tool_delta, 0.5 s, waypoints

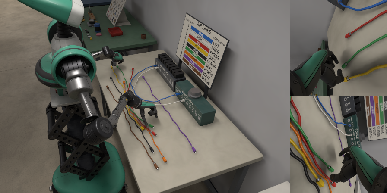R 33 943 1008, 36 86 -35, 69 1 73, 49, tips 17 3 124, 15 91 125, 7 44 74, -10 40 66, -21 39 60. L -230 944 1654, -25 87 42, -85 1 -53, 11, tips 18 -29 106, 18 -65 108, 7 -43 74, -10 -41 66, -21 -39 60. Base. Camera 982, 0 61 79, 100 0 0

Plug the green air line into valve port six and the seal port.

R502514498500500500501t498500500i500500500m500500500r500500500l500500499 L500500500500500500501t500500500i500500500m500500500r500500500l501500500 B500500500
